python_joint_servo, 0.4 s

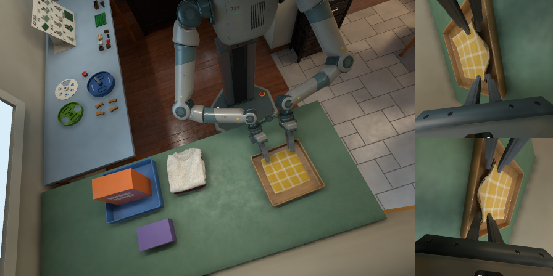R joints 36 26 -72 104 2 -69 -24, 631 -58 45, 68 13 -72, 71 12 70, 17. L joints 38 26 -78 106 0 -78 -10, 616 82 46, 69 -1 -72, -72 -1 -69, 17. Torso joints 834. Base. Camera 949 -268 1244, -40 -5 -91, 24 96 -16
right.servo_j([0.621, 0.454, -1.253, 1.810, 0.041, -1.208, -0.421])
right.gripper.move(0.017)
left.servo_j([0.672, 0.462, -1.359, 1.847, 0.000, -1.369, -0.177])
left.gripper.move(0.017)
torso.move(0.834)
base.move(0.000, 0.000, 0.000)

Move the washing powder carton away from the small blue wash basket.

right.servo_j([0.613, 0.473, -1.251, 1.884, 0.038, -1.263, -0.417])
left.servo_j([0.671, 0.478, -1.362, 1.924, 0.001, -1.431, -0.173])
